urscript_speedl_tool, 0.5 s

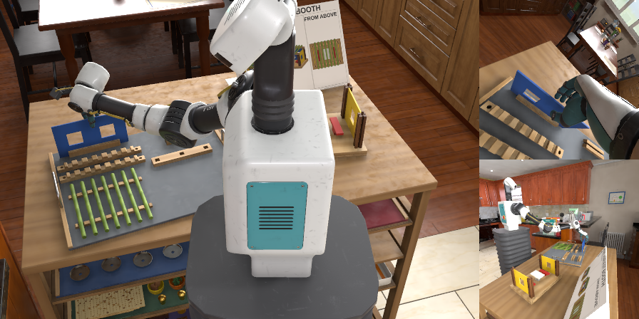R -471 956 1349, 0 100 0, -48 0 88, 26, tips 15 26 124, 21 68 125, 4 68 125, -13 68 122, -27 70 109. Base. Camera 1076, -1 64 77, 100 2 0

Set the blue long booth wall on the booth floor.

speedl(in_tool([0.000, 0.001, 0.013, -0.01, 0.00, 0.00]), a=5)
rq_move(185)
set_thumb([0.000, 0.000, 0.000])
set_index([0.000, 0.000, 0.000])
set_middle([0.000, 0.000, 0.000])
set_ring([0.000, 0.000, 0.000])
set_little([0.000, 0.000, 0.000])
set_base([0.000, 0.000, 0.000])
